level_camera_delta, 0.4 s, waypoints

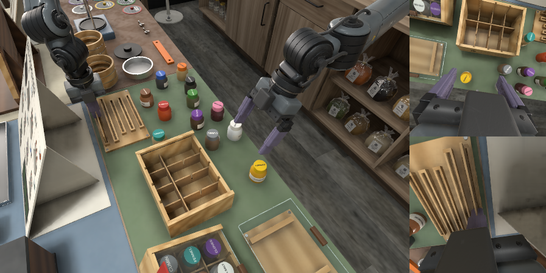R -334 580 577, 0 100 0, -89 0 -46, 2. L 118 456 390, -38 91 -19, -45 0 89, 94. Base. Camera 1415, 1 77 64, 100 -1 0

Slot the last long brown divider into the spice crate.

R521427501500500500498 B500500500
